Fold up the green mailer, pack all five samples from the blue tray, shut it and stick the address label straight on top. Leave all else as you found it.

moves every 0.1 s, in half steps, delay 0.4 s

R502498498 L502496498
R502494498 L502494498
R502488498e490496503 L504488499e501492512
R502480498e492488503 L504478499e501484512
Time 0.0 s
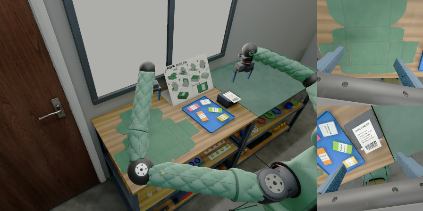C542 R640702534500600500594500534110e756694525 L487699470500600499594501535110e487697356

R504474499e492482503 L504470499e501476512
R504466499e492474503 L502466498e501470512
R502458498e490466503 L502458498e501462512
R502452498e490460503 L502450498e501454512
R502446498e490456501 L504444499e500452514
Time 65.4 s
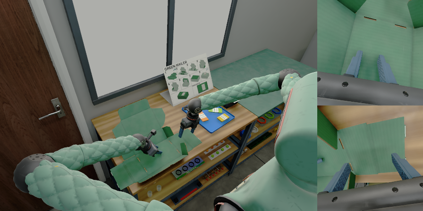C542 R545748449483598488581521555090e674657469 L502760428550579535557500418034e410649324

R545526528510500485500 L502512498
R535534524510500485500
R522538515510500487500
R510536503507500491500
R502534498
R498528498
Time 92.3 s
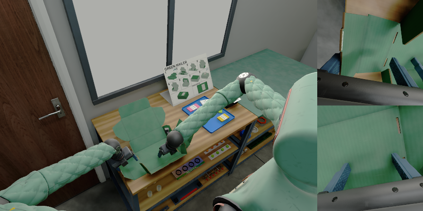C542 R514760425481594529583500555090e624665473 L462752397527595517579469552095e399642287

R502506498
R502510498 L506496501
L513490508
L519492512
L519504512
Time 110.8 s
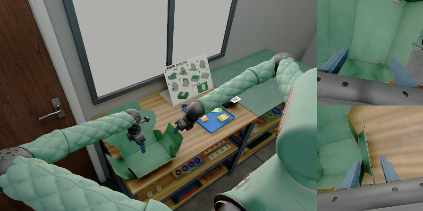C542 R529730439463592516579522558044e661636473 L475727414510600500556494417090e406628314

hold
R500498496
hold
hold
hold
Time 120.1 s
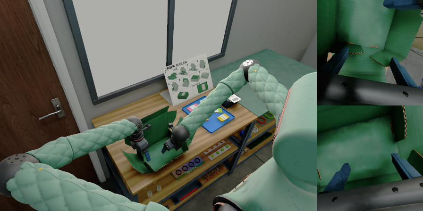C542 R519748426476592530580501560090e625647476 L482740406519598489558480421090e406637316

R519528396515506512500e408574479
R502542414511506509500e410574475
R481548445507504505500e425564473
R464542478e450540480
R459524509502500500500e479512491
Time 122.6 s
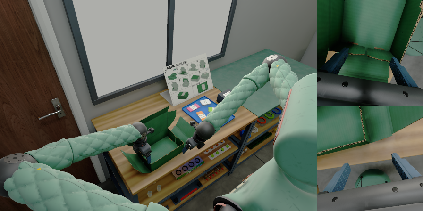C542 R549740421478595520579505561090e652640475 L482743406508600504561499421091e406635315

R545488592482498496500e579514463
R515492605482498496500
R481494606482498498500
R456496597484498500500
R437504567485500504500e433496534
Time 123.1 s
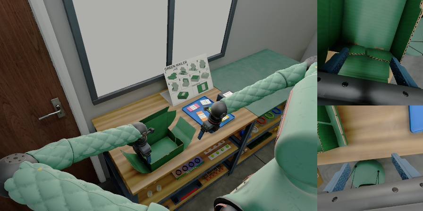C542 R572736442481598503579514560090e694634461 L482743406507600504561499421091e406635315

R432510528485500508500
R457504507491500507500
R486500500
R500498498502500502500
hold
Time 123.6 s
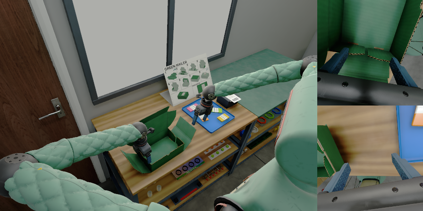C542 R563736466480597486577525558090e691634463 L482743406508600504561498421090e406635315

R500496496
hold
R497498496502500500472
R478496481505500507500
R458492467511500511500
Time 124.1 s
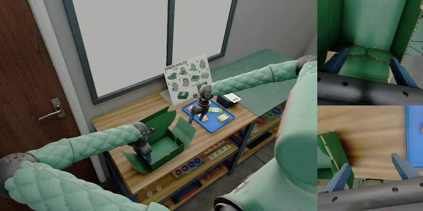C542 R559737467477596483577528558090e687635465 L483743406508600504561498420090e406635315

R448488461511500509500
R448484461507500507500e453496518
R453480460e451490518
R458480463e445492518
R456482462502500496500
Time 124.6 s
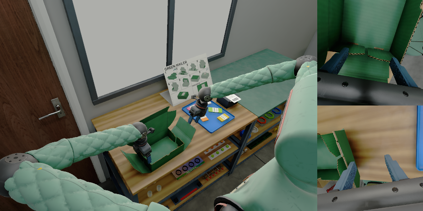C542 R553736462472595488575529559062e686636465 L483743406508600504561499421090e406635315

R454488464505500495500
R452494462505500493500
R456500464505500491500
R460502465509500489500e411492517
R464502465509500489500e415484516
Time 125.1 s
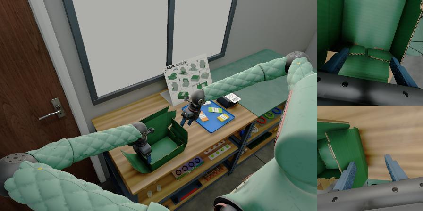C542 R540732453472596492575527560062e674633470 L483743406508600504561499421090e406635315

R479500477505500493500e446492510
hold
R500498496
hold
R499500496502500500500
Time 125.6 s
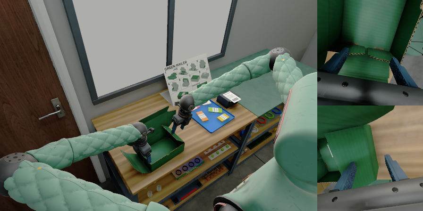C542 R529733444481598498577517562062e654630474 L482743406508600504561499421090e406635315

R485518488507502495500
R474536483514504488500
R471544488519502490500
R476546501524502501500e439518505
R486544512529502510500
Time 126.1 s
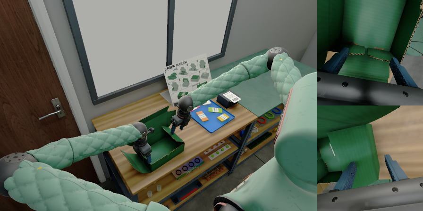C542 R529733443481598499577515562062e651629475 L483743406508600504561499421090e406635315

R494540519532502516500
R503540527530500520500
R508540531526500519500
R509536523517500512500e504538499
R506532513e492524499
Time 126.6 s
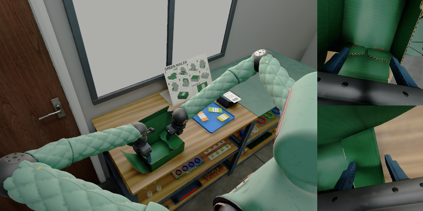C542 R523746444482596521579501561062e635633476 L482743406508600504561499421090e406635315

R501516506
R500504500
hold
hold
R500498498502502500460
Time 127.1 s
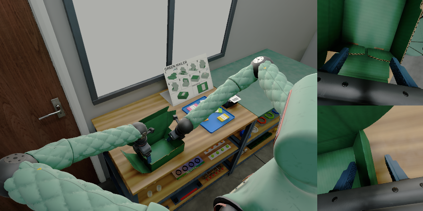C542 R524756449472589535579501561062e637643476 L482743406508600504561499421090e406635315

R498498498502502500460
R498498498500500500460
R502498500500500498467
hold
hold
R506496503
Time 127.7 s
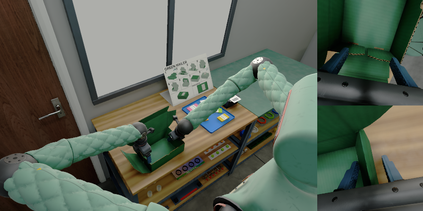C542 R523756449471589536579501561040e637644476 L483743406508600505561499421090e406635315

R502492498
hold
R502496500
R502502500
R502508500
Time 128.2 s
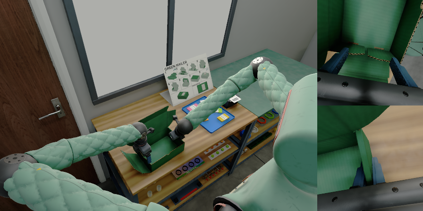C542 R524756450472589536579500561010e637643476 L482743406508600504561499421090e406635315

R502510498
R502512498
R502518498
R502524498
R502530498e484518500
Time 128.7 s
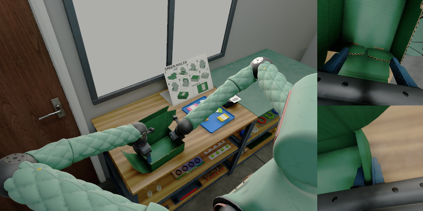C542 R524757450472589536579500561009e637644476 L483743406508600505561499421090e406635315

R502534498e482518500
R502536498
R502536498
hold
hold
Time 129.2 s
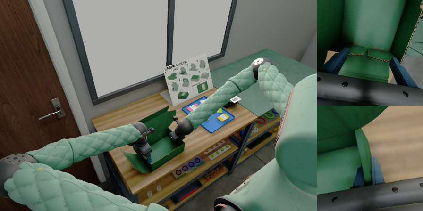C542 R524757450472589536579500561009e637645476 L483743406508600505561499421090e406635315

R500534500
hold
hold
R500526500
R500518500
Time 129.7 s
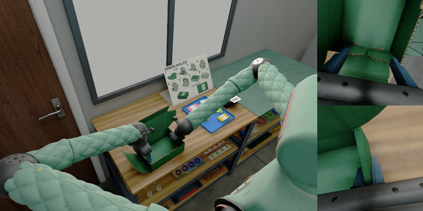C542 R524758450472589535579500561009e637645476 L483743406508600505561499421090e406635315

R500510498
R500502498
R498496498
R498492498
R500496498
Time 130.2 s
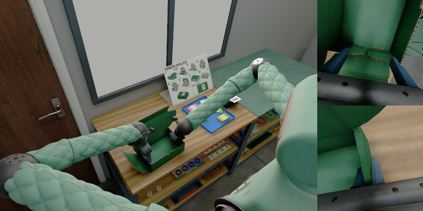C542 R524758450473590535579500561009e637645476 L483743406508600505561499421090e406635315

R500504498
R500514498e490510501
R500520498e484514500
R500526498e486520500
R500532500
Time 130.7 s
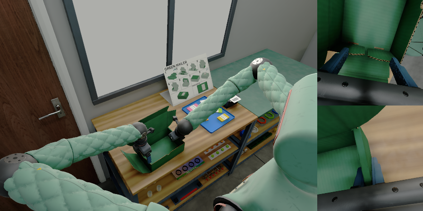C542 R524758450473590535579500561009e637645476 L482743406508600504561499421090e406635315

R500534500
R500536500
hold
hold
hold
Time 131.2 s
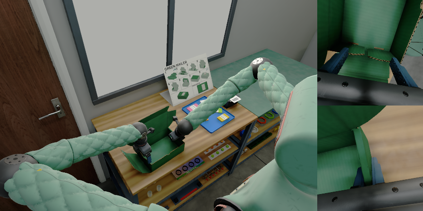C542 R524758450473590535579500561009e637644476 L483743406508600505561499421091e406636315

R498524498504500502504
R496514498
R495506495
R495496495504502502497
R494492497
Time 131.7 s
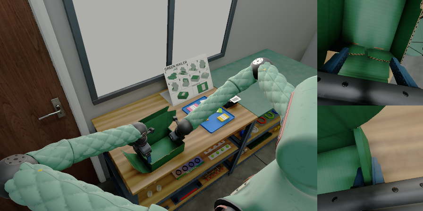C542 R524758450473590535579500561009e637645476 L483743406508600504561499421091e406636315

R496488498e486494500
Re488494501
R497494494
R499504494
R499508494
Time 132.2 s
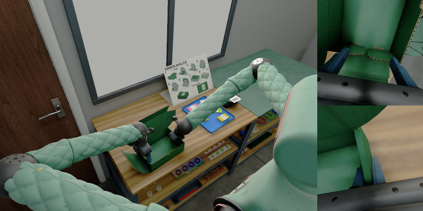C542 R523758450473590534579501561011e637645476 L482743406508600504561499421090e406636315

R499512492
R499516492
R497520492
R497524492
R497528494
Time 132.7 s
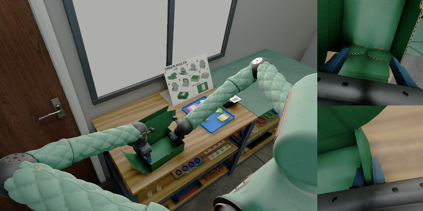C542 R523758450472589535579501561011e637644476 L482743406508600504561499421090e406635315

R497530494
hold
R497528496
hold
hold
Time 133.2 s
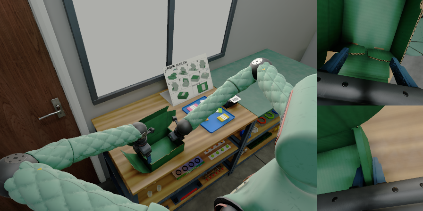C542 R523759449473590534579501561012e636645476 L483743406507600504561499421090e406635315

R495520495507500505504
R493514495
R493510495
R493506495
R495504495
R497502496e482508500
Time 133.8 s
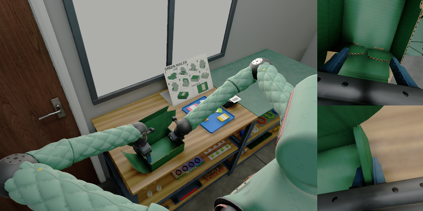C542 R523759449474591533579501561012e636645476 L483743406508600504561499421091e406635315

R497502496
R497500494
R497498494
R497498494
R497496494
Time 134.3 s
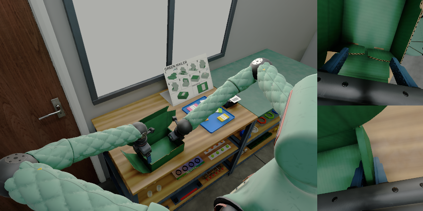C542 R523758449472590533578502562016e636645476 L483743406508600504561499421090e406635315

R497496494
R497496494
R497498494502502500497
R497502494502502500508
R497508494
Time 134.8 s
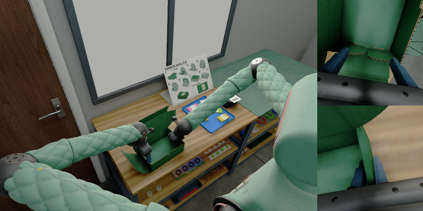C542 R523758449472589535579501561017e636644476 L483743406508600504561499421090e406635315

R497512494502500500490
R497518494502500500497
R499522494
R497526494
R497528494502500502492
